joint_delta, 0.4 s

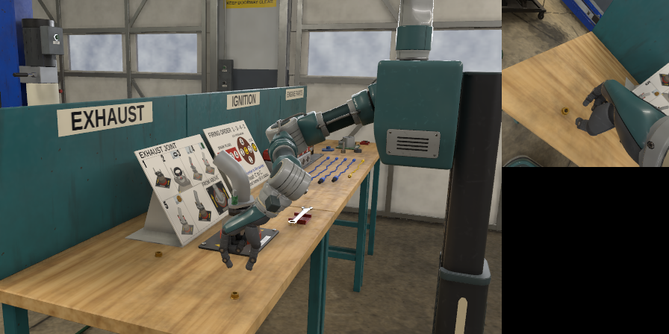R joints 67 -5 -105 103 -151 93 -77, 370 213 73, 0 -1 -100, 99 17 0, 16, tips 16 25 125, 15 69 125, 7 43 74, -10 40 66, -21 39 60. Torso joints 800. Base. Camera -4 1110 491, 36 -91 -20, -93 -37 2

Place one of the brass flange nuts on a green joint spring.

R443491514455445484460500t500499500i500500500m500500500r500500500l500500500 B500500500
